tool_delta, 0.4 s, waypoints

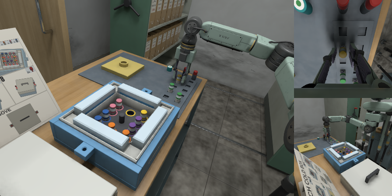R 219 413 780, 0 100 0, 88 0 -48, 36. Base. Camera 1260, 8 58 81, 99 -13 0

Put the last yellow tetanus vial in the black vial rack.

R500500500500500499477 B501500500
